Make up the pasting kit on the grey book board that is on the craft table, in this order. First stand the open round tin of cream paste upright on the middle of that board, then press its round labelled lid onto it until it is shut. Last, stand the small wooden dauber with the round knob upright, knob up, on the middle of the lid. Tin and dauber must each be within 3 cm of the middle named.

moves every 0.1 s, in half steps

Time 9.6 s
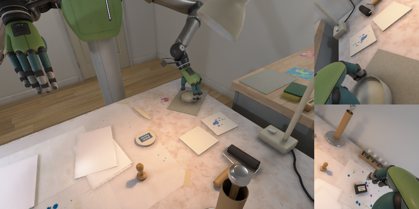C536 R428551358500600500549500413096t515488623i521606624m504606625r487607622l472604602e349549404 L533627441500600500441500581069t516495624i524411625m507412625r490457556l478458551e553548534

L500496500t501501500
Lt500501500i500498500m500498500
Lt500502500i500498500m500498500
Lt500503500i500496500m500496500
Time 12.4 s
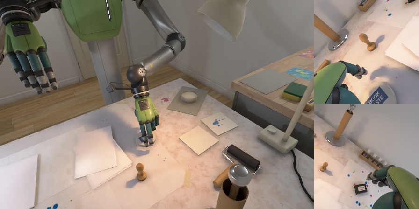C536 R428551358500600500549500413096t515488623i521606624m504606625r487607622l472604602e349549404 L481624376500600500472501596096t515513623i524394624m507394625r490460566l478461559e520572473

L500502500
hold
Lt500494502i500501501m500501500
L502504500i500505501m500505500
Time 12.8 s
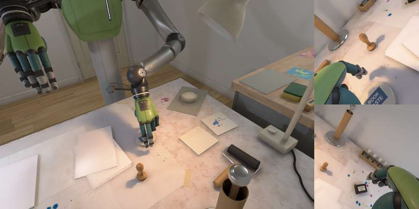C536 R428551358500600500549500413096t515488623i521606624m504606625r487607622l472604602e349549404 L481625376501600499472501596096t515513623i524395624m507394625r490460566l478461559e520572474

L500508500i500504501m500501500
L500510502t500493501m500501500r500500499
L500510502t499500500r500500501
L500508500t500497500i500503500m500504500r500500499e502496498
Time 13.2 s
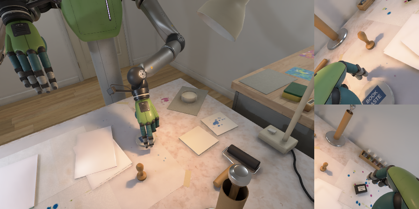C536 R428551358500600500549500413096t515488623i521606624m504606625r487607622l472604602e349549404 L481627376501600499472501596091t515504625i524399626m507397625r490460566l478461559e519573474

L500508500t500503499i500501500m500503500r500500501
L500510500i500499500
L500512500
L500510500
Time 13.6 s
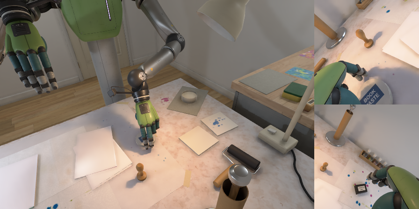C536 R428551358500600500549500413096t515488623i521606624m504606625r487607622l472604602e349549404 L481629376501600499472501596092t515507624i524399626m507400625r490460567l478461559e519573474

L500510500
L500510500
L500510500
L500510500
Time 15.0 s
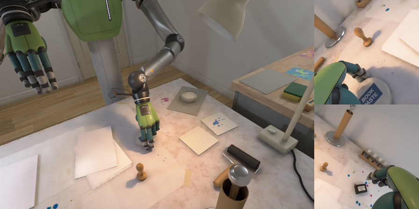C536 R428551358500600500549500413096t515488623i521606624m504606625r487607622l472604602e349549404 L481630376501600499472501596084t515502625i524404626m506404625r490460567l478461559e519573474

Lt500496500i500503500m500505500
L500500500t500496500i500503500m500505500
Lt500496500i500503500m500505500
Lt500501500i500503500m500499500
Li500503500m500499500
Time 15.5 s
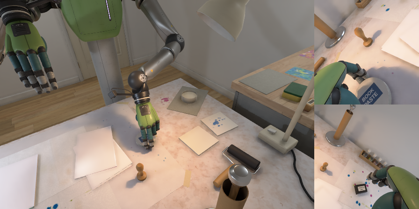C536 R428551358500600500549500413096t515488623i521606624m504606625r487607622l472604602e349549404 L481630376501600499472501596078t515501624i524408626m506408625r490460567l478461559e519573474

Lt500495501i500499500m500502500r500500499
Lt500488501i500501500m500505500r500500497l501500498
Lt500484501i499504501m500507500
Li499506500r500500497l501499497
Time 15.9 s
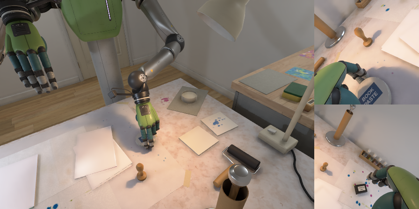C536 R428551358500600500549500413096t515488623i521606624m504606625r487607622l472604602e349549404 L481630376501600499472501596076t515498625i524407626m506408625r490460564l479461558e519573474

L500500500t501488500m500508499r500500497
Lr500500497l501500498
Lr500500497l500500498
L500498500i500505501m500506500r500500497l500500498
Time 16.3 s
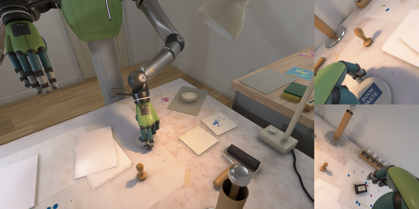C536 R428551358500600500549500413096t515488623i521606624m504606625r487607622l472604602e349549404 L481630376501600499472501596075t516499625i523408625m506409625r490460561l479460555e519573474

L500484500
L502464502t500487501r500499497l500499498
L505442507500498500500
L510428514500496500500
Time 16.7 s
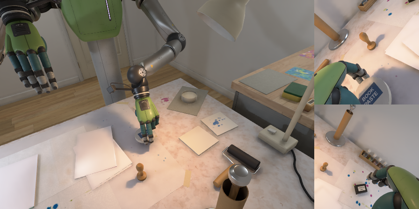C536 R428551358500600500549500413096t515488623i521606624m504606625r487607622l472604602e349549404 L482623377501600499472502596075t516498625i524408626m506408625r490459558l478459552e521572474

L526426532500492500500t499488500r500499499l500499499
L545436555502488500500e552480535
L559460573502486500500e559484557
L566484580502486500500m500507499r499499499l500500499e559488573
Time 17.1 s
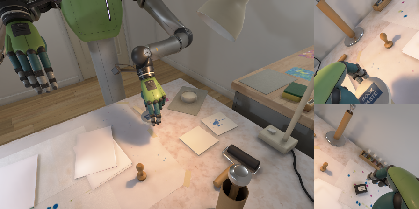C536 R428551358500600500550500413096t515488623i521606624m504606625r487607622l472604602e349549404 L490610387501600498464502593075t515498625i524408626m506408625r490459557l478458552e531568482

L567498584500486500500e553490580
L569502584500486500500
L569502586502486500500
L569500584502486500500
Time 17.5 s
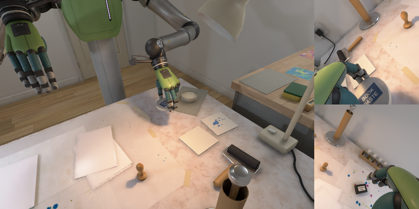C536 R428551358500600500549500413096t515488623i521606624m504606625r487607622l472604602e349549404 L505609406501600498455502589075t515498624i524408626m506408625r490458556l478458551e542565500

L569500584502486500500
L567502582500486500500e541454584
L564502578500486500500
L560502575502488500500t501487500m500507500r500499500
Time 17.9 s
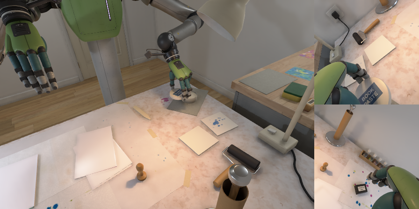C536 R428551358500600500549500413096t515488623i521606624m504606625r487607622l472604602e349549404 L518609421501600498446502584075t515498624i524408626m506408625r490458556l478458551e551556519

L551504566502492500500
L547510557500494500500
L538516546500496500500
L531520537
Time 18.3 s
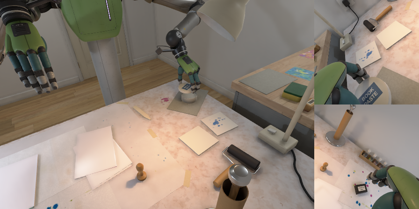C536 R428551358500600500549500413096t515488623i521606624m504606625r487607622l472604602e349549404 L529611435501600499441501581075t515498624i524408626m506408625r490457556l478458551e555546532

L520524527
L512522516
L507514507
hold
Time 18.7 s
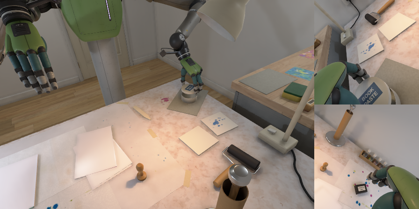C536 R428551358500600500549500413096t515488623i521606624m504606625r487607622l472604602e349549404 L533616440501600499441501581075t515498624i524408626m506408625r490457556l478458551e555543535

hold
hold
L498502500t501481500i499509500m500510499
L498508502t501479500i499510500m500512499
L500512502t501477499i499511500m500513499
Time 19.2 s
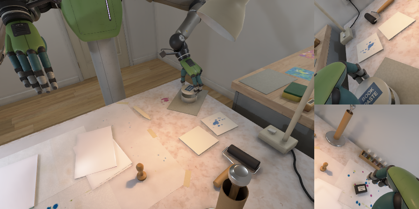C536 R428551358500600500549500413096t515488623i521606624m504606625r487607622l472604602e349549404 L533617441501600499441501581074t515498624i524408626m506409625r490457556l478458551e555544535

L500512502
L500510500500500502500t501476499
L500510500
L500510500
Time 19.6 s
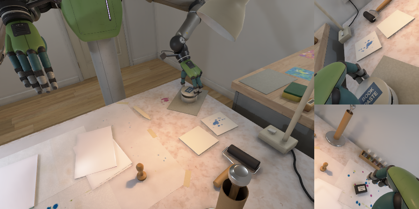C536 R428551358500600500549500413096t515488623i521606624m504606625r487607622l472604602e349549404 L533619441500600499441501581074t515498624i524408625m506409625r490457556l478458551e555545535

L500512502498500500500
L500512502
L500510500
L500510500
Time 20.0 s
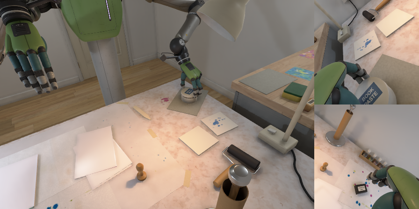C536 R428551358500600500549500413096t515488623i521606624m504606625r487607622l472604602e349549404 L533621441500600498441501581074t515498624i524408625m506409625r490457556l478458551e554546535

L502512500
L500512500
L500510500
L500510500
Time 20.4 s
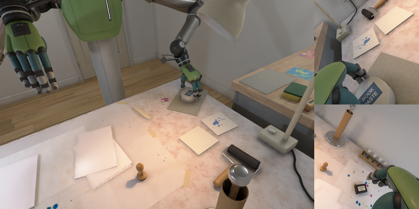C536 R428551358500600500549500413096t515488623i521606624m504606625r487607622l472604602e349549404 L533624441500600498441501581074t515498624i524408625m506409625r490457556l478458551e554547535

L500512500
L500512500
L500500500
hold
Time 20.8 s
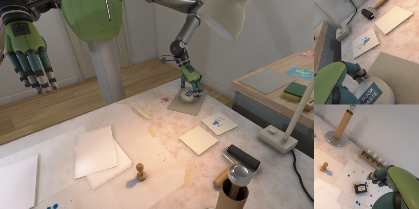C536 R428551358500600500549500413096t515488623i521606624m504606625r487607622l472604602e349549404 L533624441500600498441501581074t515498624i524408625m506409625r490457556l478458551e553547535

hold
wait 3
L500506502
L500510502t502467497i499516500m500517498
L500512502t502465496i498517500m500518498
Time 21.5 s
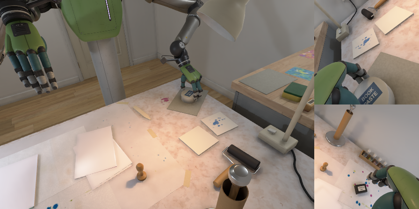C536 R427551358500600500549500413096t515488623i521606624m504606625r487607622l472604602e349549404 L533624441500600498441502581074t515498624i524409625m506409625r490457556l478458551e553548535

L500514500t502464496
L500516502
L500516502
L500518502
